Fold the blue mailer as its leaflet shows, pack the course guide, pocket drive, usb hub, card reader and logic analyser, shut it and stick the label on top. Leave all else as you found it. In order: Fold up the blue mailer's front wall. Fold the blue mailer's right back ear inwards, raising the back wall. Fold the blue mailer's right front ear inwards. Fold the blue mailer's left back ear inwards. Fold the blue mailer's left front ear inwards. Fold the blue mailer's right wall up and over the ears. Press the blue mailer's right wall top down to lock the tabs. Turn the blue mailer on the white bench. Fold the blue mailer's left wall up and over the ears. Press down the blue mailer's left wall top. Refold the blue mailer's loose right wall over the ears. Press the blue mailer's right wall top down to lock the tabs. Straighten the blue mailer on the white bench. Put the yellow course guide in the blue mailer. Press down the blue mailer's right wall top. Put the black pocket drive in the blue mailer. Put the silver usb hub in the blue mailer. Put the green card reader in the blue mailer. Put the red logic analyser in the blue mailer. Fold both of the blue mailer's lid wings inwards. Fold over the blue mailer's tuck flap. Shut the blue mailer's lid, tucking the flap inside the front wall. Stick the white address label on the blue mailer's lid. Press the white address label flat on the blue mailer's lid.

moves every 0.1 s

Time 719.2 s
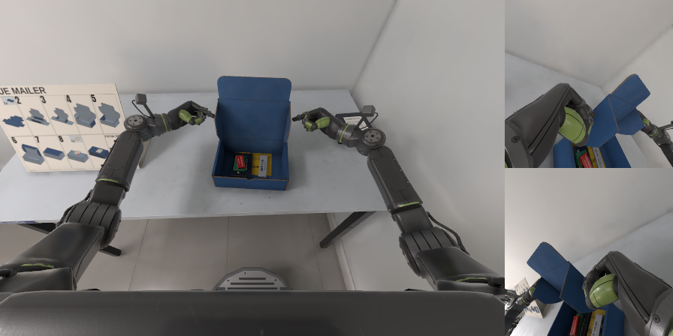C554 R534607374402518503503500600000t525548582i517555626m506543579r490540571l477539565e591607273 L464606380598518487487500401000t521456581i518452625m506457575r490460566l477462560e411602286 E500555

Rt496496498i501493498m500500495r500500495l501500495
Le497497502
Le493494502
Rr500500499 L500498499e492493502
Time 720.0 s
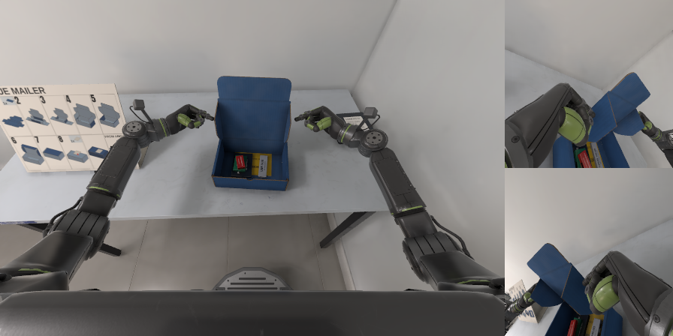C555 R535604373403521510508493599000t521544580i518548625m506543574r490540566l478539560e593608270 L462607375599516494494500400000t521456581i518452625m506457575r490460566l477462560e404604278 E500555

R506483491511508493500 L492498475500489497500
R505485491511508493500 L493499476500489497500
R506485492511508494500 L495499477501489497500
R506485493511507494500 L499499479501489497500
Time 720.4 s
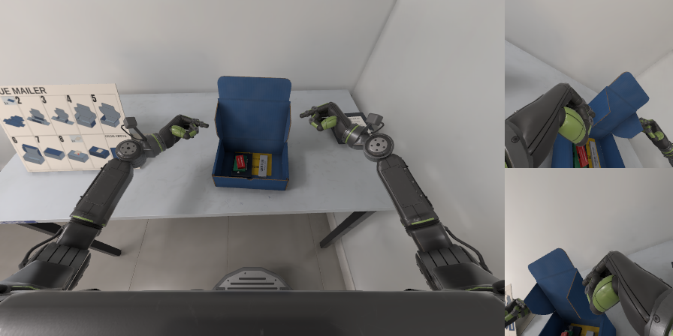C554 R538598371407528525518475595000t521544580i518548625m506543574r490540566l478539560e598608264 L460607367599512511511500401000t521456581i518452625m506457575r490460566l477462560e398608263 E500555

R505484493511507493500 L502497482501489496500
R503484493510507493500 L506496484502490496500e492501480
R500482495510507492500 L508497486502490497500
R494481498508506491500 L511495486503491496500e483488493
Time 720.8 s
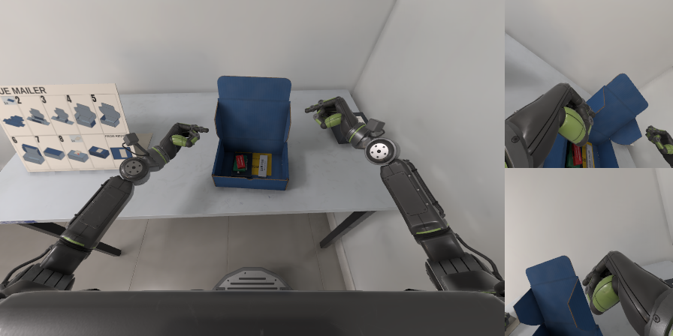C554 R540591369414533539524459588000t521544580i518548625m506543574r490540566l478539560e600608261 L461605361596507526526501404000t521456581i518452625m506457575r490460566l477462560e393608254 E500555

R490480500507506490500 L511494486503491496500e473473504
R488479501507507489500 L508496487502490497500
R488479502507507489500 L506498487502488497500
R488478501507507488500 L508496486502489497500
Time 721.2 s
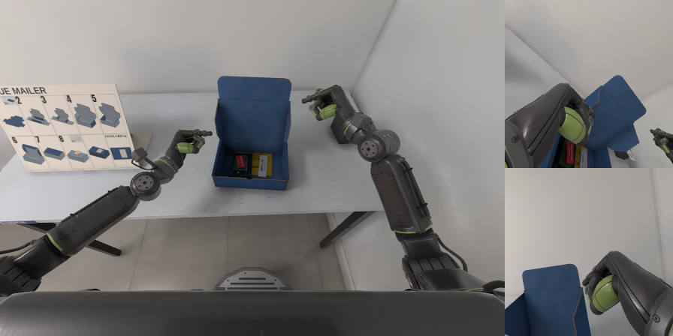C554 R536584370424541551525446581000t521544580i518548625m506543574r490540566l478539560e590613263 L465604356591501541541503409000t521456581i518452625m506457575r490460566l477462560e385598256 E500555

R488478500507507488500 L510495487502489497500
R488477500507507488500 L513496492502489497500
R488478501506506488500 L516497497503490497500
R488478501506506489500 L518497502503490497500
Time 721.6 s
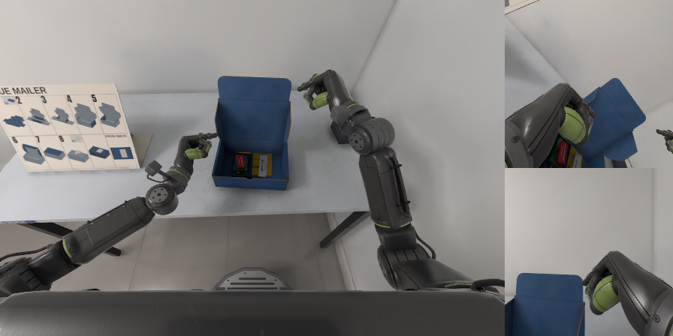C554 R531575371438548562522434572000t521544580i518548625m506543574r490540566l478539560e581615270 L470602353584495555555504416000t521456581i518452625m506457575r490460566l477462560e389603256 E500555

R486480502507506489500 L519497505503489498500
R481484505505507488500 L519497506504489498500
R476488508503507487500 L520497505504489498500
R472493511501506487500e478492524 L520497505503489498500
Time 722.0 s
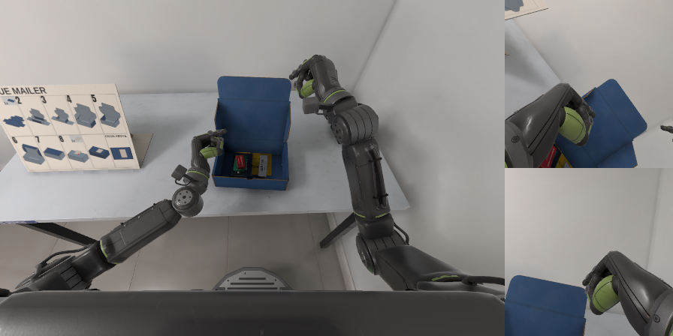C554 R524568374453553571516426566000t521544580i518548625m506543574r490540566l478539560e570615277 L477601356574490567568506427000t521456581i518452625m506457575r490460566l477462560e402613259 E500555

R470496514501506486500e487486527 L520497506503489498500
R470498515500506486500e492482529 L520496507503490498500
R470498515500506487500e493479529 L518496509503491498500
R469498515500506487500e492475530 L515497515503493499500
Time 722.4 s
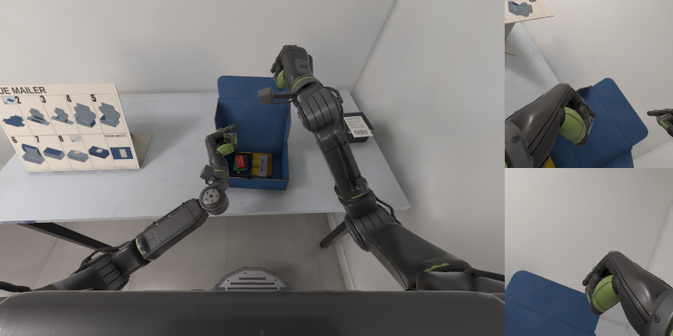C554 R511567381471560574506424564000t521544580i518548625m506543574r490540566l478539560e565608289 L485600360562485577578507438000t521456581i518452625m506457575r490460566l477462560e417619262 E500555

R468498515500506487500e490472530 L514498520502494500500
R472502515499506488500e489474526 L513498522501495500500
R477508514499505489500e489479520 L512497522502495499500
R483518512498503491500 L512497523502495499500
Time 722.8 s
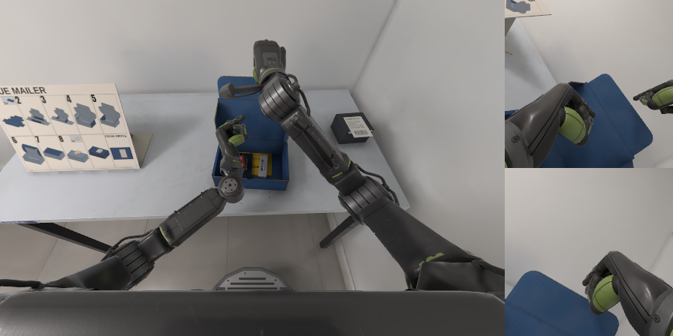C554 R500569388489565575498424565000t521544580i518548625m506543574r490540566l478539560e561597300 L490600369556482581583508445000t521456581i518452625m506457575r490460566l477462560e429619269 E500555

R489523510498502494500 L512498522501495500500
R495517505499501497500 L507499513
L502499504
hold
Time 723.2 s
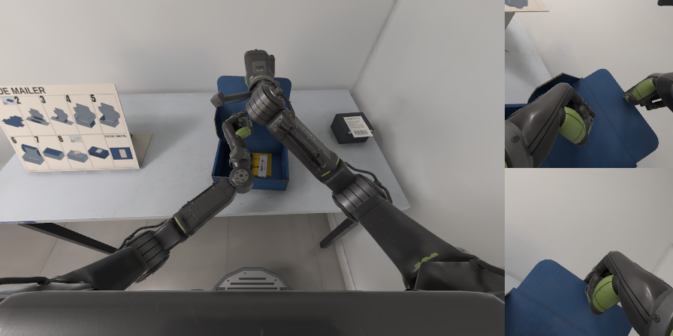C554 R497576391495567574495425566000t521544580i518548625m506543574r490540566l478539560e558597300 L493599376552481583585508448000t521456581i518452625m506457575r490460566l477462560e435618273 E500555

hold
L500499499
hold
R501501498
R500503494
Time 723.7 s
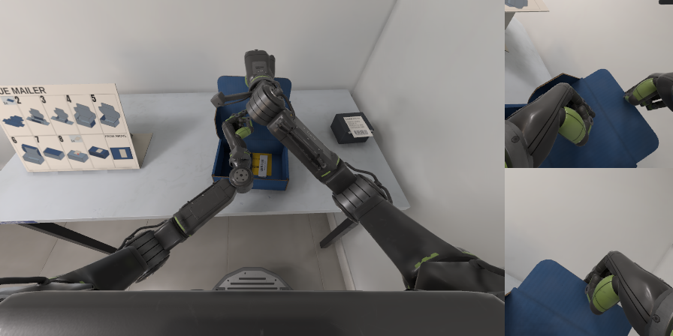C554 R497577391494567574495425566000t521544580i518548625m506543574r490540566l478539560e558598300 L493599376552481583585508448000t521456581i518452625m506457575r490460566l477462560e435618274 E500555

R499503489
R499500484e503503497
R499498481
R499497481
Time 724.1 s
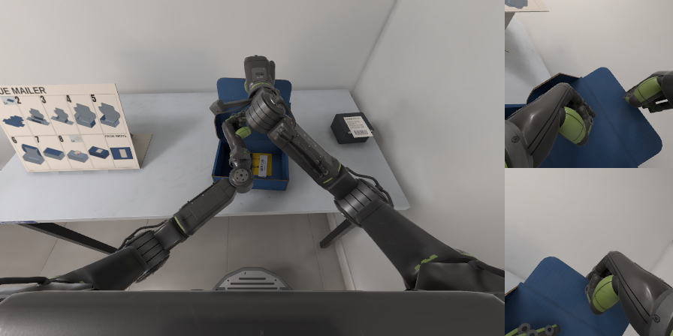C554 R497577386494566575495425566000t521544580i518548625m506543574r490540566l478539560e559600298 L493599376552481583585508448000t521456581i518452625m506457575r490460566l477462560e435618274 E500555

R499498484
R499498486
R499499487
R500500488i500499500 Li499499500
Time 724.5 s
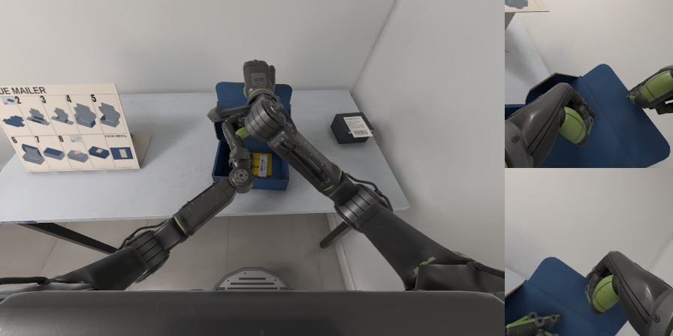C554 R496577379494567574495425566000t521544580i517549625m506543574r490540566l478539560e560602296 L493599376552481583585508448000t521456581i518453624m506457575r490460566l477462560e435618274 E500555

R500501489499500500500
R500502488498500500500i500497499
R499503488498500499500i500496499 Li499498501
R499504488498500499500
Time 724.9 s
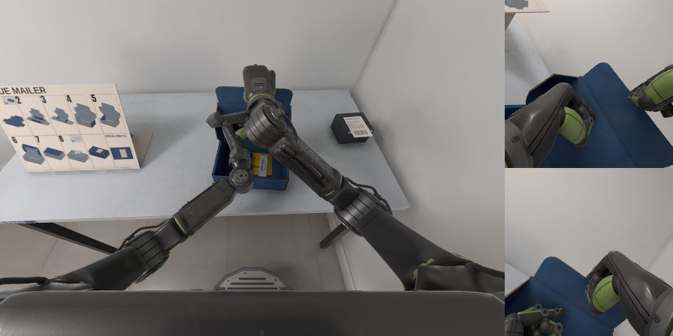C554 R496578375495568573495427568000t521544580i517551625m506543574r490540566l478539560e560604294 L493599376552481583585508448000t521456580i518456623m506457575r490460566l477462560e435618274 E500555

R499505489497500500500i500495498 Li499496501
R498506490497500500500 Li499494502
R498505492i500495498 Li498492503
Ri500497499 Li498491503
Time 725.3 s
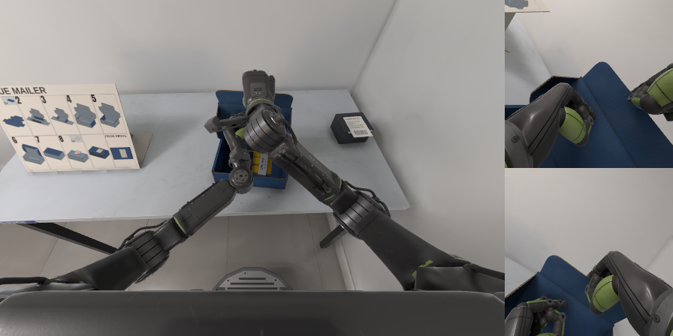C554 R496580371495570571495429570000t521544580i517552625m506543574r490540566l478539560e559605293 L493600376552481583585508448000t521456581i518457623m506457575r490460566l477462560e435618274 E500555

Ri500495498 Li498491503
Ri501492498 Li498491503
R499501499 Li498493502
Ri501491497 Li498492503
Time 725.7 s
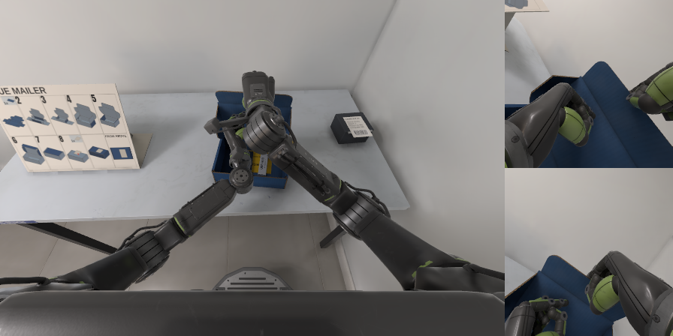C554 R496580371495570571495429570000t521544580i516552626m506543574r490540566l478539560e559605293 L493599376552481583585508448000t521456581i518455624m506457575r490460566l477462560e435618274 E500555

hold
Ri501492497
Li498490503
R499501498
R499502496 Li498489503
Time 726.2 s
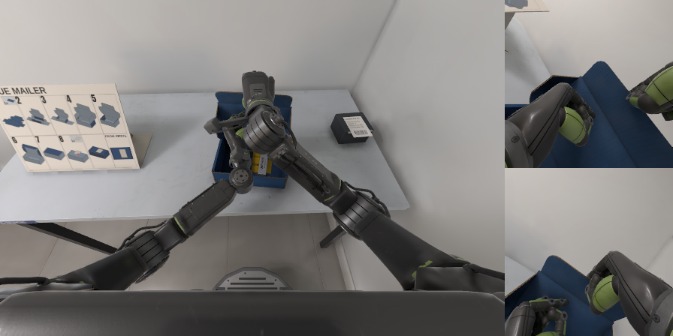C554 R496580371495570571495429570000t521544580i517551625m506543574r490540566l478539560e559605293 L494599376552481583585508448000t521456581i518454624m506457575r490460566l477462560e435618274 E500555

R499504494499500500500i501492497e503501499
R499505493498500500500 Li498489503
R499505493498500500500i502490496
R499506493497500500500
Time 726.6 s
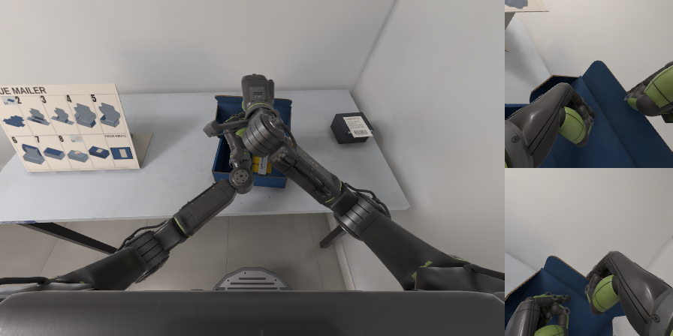C554 R496582369495571570495430571000t521544580i517551625m506543574r490540566l478539560e559605293 L494599376553481583585508448000t521456581i517453624m506457575r490460566l477462560e435618274 E500555

R499507493497500499500i502489496
R499507494497500499500 Li498489503
R499507494497500500500i502489495
R499507494497500500500i502488495
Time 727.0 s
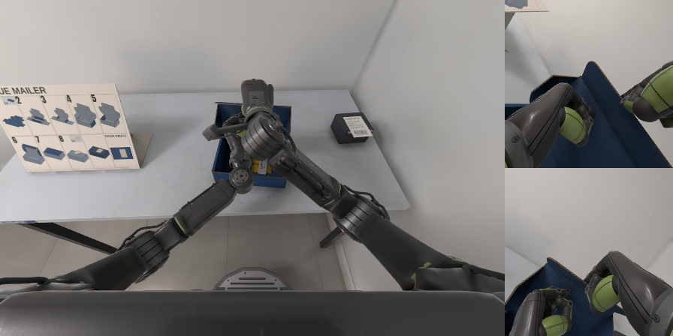C554 R496584367495574567495432574000t521544580i517549625m506543574r490540566l478539560e559606292 L494599376553481583585508448000t521456581i517452624m506457575r490460566l477462560e435618274 E500555

R499507495 Li498490503
R499507495498499500500
R499507496i502488495
Li498489503
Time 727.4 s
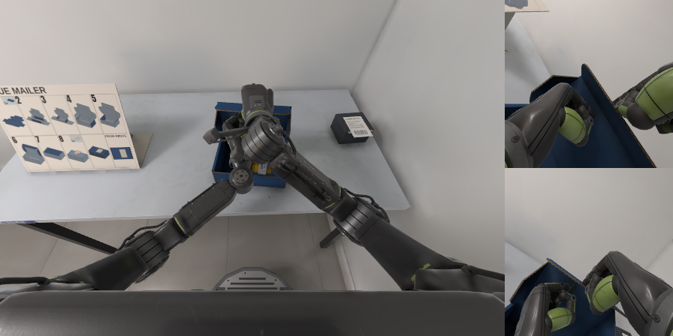C554 R495587366495575566495434575000t521544580i518548624m506543574r490540566l478539560e559607290 L494599376553481583585508448000t521456581i517452624m506457575r490460566l477462560e435618274 E500555

Ri502488494 Li498488503
Ri501487494
Ri502487494 Li498492502
Li499494501
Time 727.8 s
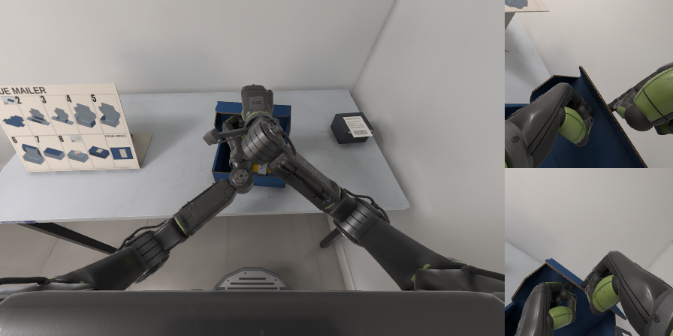C554 R495587366495575566495434575000t521544580i518542622m506543574r490540566l478539560e559608290 L494599376552481583585508448000t521456581i517449626m506457575r490460566l477462560e435618274 E500555

R500501498i502491495 Li499495501
Ri501494497 Li499497501
L498499497i499496501
Ri501496498 L488501482499504501500e477502489
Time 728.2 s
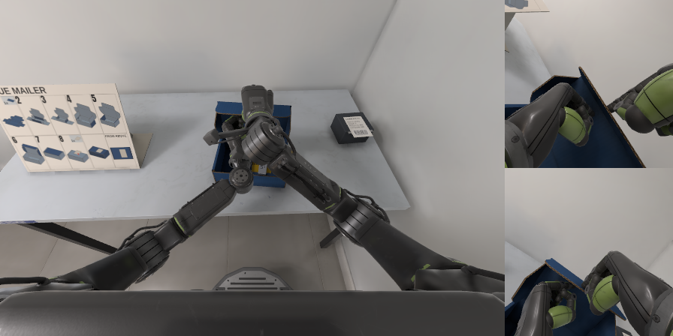C554 R495587366495575566495434575000t521543580i519540622m506543574r490540566l478539560e559608290 L493599375552481583585508448000t521456581i517448626m506457575r490460566l477462560e435618273 E500555

Ri500495497 L478503466498507502500
Ri500495497 L473504458497509502500i500501500
Ri499498499 L472503462497510502500i500503499
Ri499500500 L468502476496514502500e441481481
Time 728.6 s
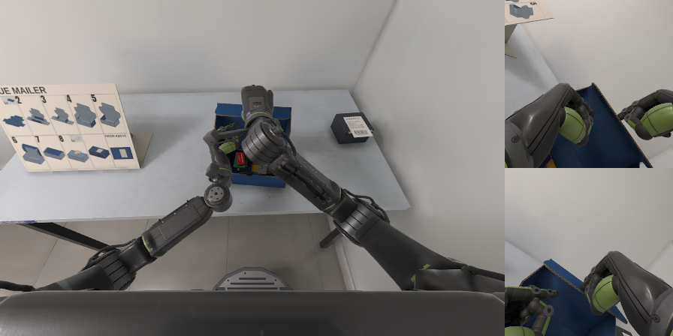C554 R495587365495575566495434575000t520543580i519537620m506543574r490540566l478539560e560608290 L483601360563487577578508438000t521456581i517450625m506457575r490460566l477462560e416619262 E500555

Ri500498499 L463500489495517503500
Ri499501500 L460498496495518503500
Ri499502500 L463498497495518504500
Ri498503501 L470497499495517506500
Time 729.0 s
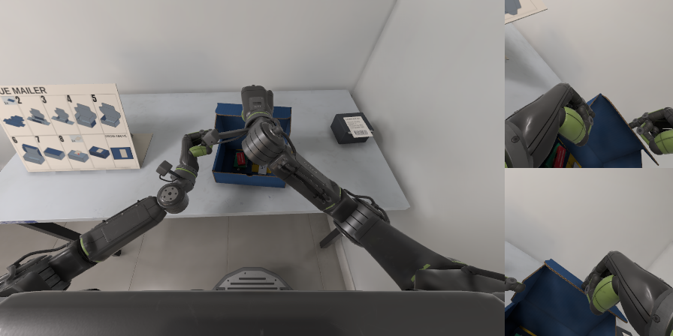C554 R495587365495575565494434575000t521544580i519539620m506543574r490540566l478539560e560608290 L468602356580495559559506420000t521456581i517452624m506457575r490460566l477462560e391604257 E500555

Ri498503501 L476496502495516508500
Ri498501501 L479494505495515510500
Ri499499500 L481494506495515510500
L482495507496516510500
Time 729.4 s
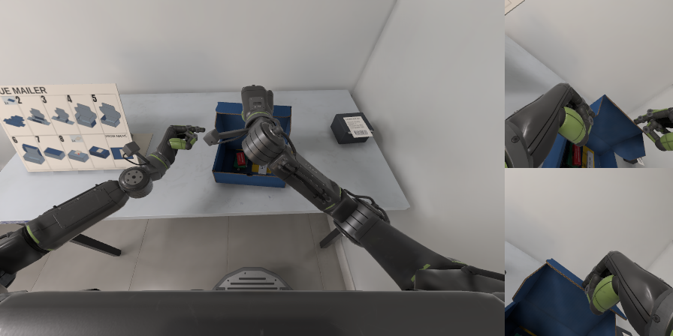C554 R496587365495575566494434575000t521544580i518542622m506543574r490540566l478539560e560608290 L459601358592510539539505408000t521456581i517452624m506457575r490460566l477462560e379589258 E500555

L482495507496516511500
Ri499498499 L482495507495516511500
L484495507496514509500
L491497503498508506500
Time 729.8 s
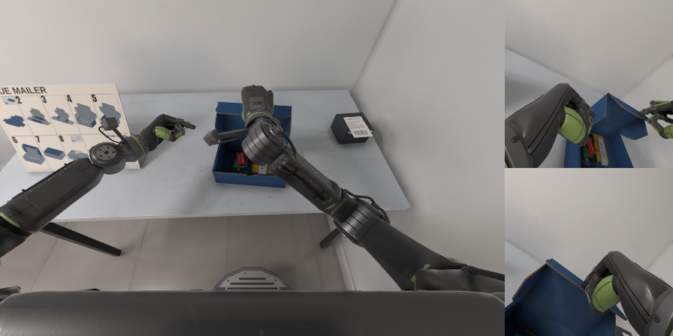C554 R496587365495575566494434575000t521544580i518542622m506543574r490540566l478539560e560608290 L451600360595525516516503401000t521456581i517452624m506457575r490460566l477462560e377585260 E500555

L498498500499503502500
hold
hold
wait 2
L502499499
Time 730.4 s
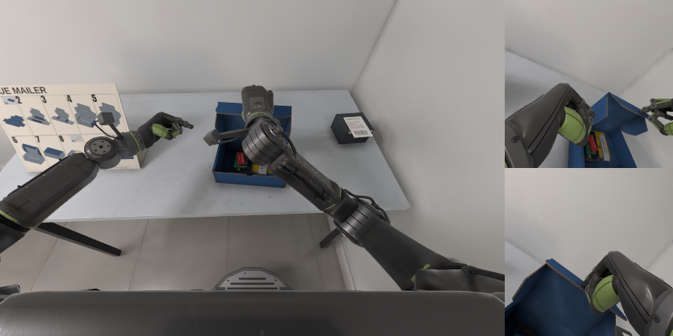C554 R496587365495575565494434575000t521544580i518542622m506543574r490540566l478539560e560608290 L450600360595527514513503401000t521456581i517452624m506457575r490460566l477462560e377584261 E500555

hold
hold
L502498500501500501500
R501503498i499499499 L503494502504500506500
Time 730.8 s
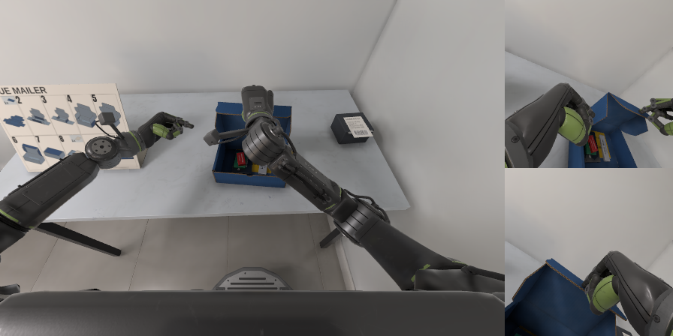C554 R496587365495575566494434575000t521544580i518542622m506543574r490540566l478539560e560608290 L451600360595528514513504401000t521456581i517452624m506457575r490460566l477462560e377584261 E500555

R500505495 L503491504508501510500
R500507493 L503489505510501512500
R500507493500499500500 L503489505510501513500
R500507493500498500500i499498499 L503489505509501513500
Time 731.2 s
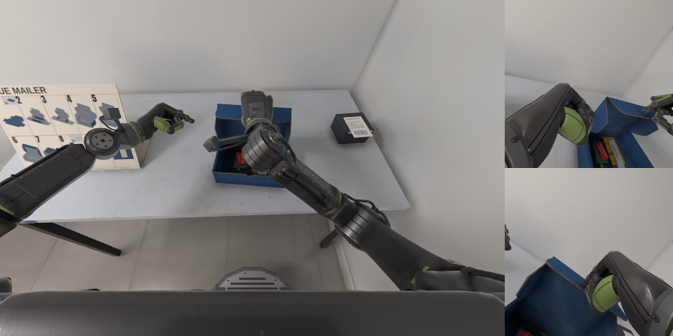C554 R495589363494575566494434575000t521544580i518542622m506543574r490540566l478539560e561609288 L451596363589543518510520403000t521456581i517452624m506457575r490460566l477462560e375579264 E500555

R500507493500498500500i500497499 L503490505509501512500
R501507493500498500500 L503490505509501512500
R501507493500498500500i500496498 L503491504509501513500e497484509
R500507493 L503490504510501513500
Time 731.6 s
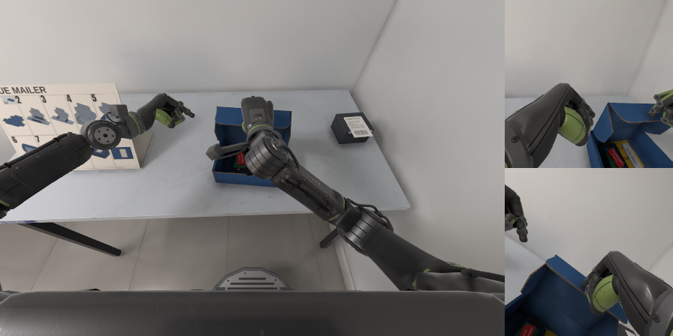C554 R495591360492575566492434575000t521544580i519540621m506543574r490540566l478539560e563610286 L452593366580556523503534406000t521456581i517452624m506457575r490460566l477462560e374572268 E500555

R500507494499498500500 L504490504510501512500
R500507494 L505490504509502513500
R501507494500498500500e507500496 L506491504507502513500
R501507494500498500500 L508492504506503514500
